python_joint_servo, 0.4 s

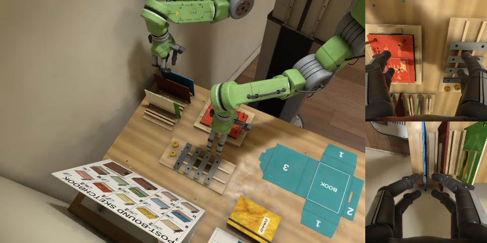R joints 22 -43 74 82 119 148 85, 356 -311 153, 0 0 -100, 98 21 0, 20, tips 19 -18 147, 18 17 146, -18 18 146, -18 -18 146. L joints -27 -7 34 83 124 143 -17, 429 22 90, 0 0 -100, 98 22 0, 126, tips 18 72 147, 18 -72 147, -18 -72 146, -18 72 147. Torso joints 810. Base. Camera 779 252 1014, -28 -36 -89, -66 75 -9
right.servo_j([0.389, -0.758, 1.295, 1.434, 2.084, 2.589, 1.481])
right.gripper.move(0.020)
right.move_thumb(0.019, -0.018, 0.147)
right.move_index(0.018, 0.017, 0.146)
right.move_middle(-0.018, 0.018, 0.146)
right.move_ring(-0.018, -0.018, 0.146)
left.servo_j([-0.464, -0.114, 0.599, 1.443, 2.160, 2.501, -0.302])
left.gripper.move(0.126)
left.move_thumb(0.018, 0.072, 0.147)
left.move_index(0.018, -0.072, 0.147)
left.move_middle(-0.018, -0.072, 0.146)
left.move_ring(-0.018, 0.072, 0.147)
torso.move(0.810)
base.move(0.000, 0.000, 0.000)

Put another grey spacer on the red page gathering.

right.servo_j([0.389, -0.760, 1.296, 1.434, 2.083, 2.589, 1.480])
right.move_thumb(0.019, -0.019, 0.146)
right.move_index(0.018, 0.018, 0.146)
right.move_ring(-0.018, -0.017, 0.147)
left.servo_j([-0.360, 0.139, 0.461, 1.244, 2.280, 2.328, -0.282])
left.move_thumb(0.018, 0.073, 0.147)
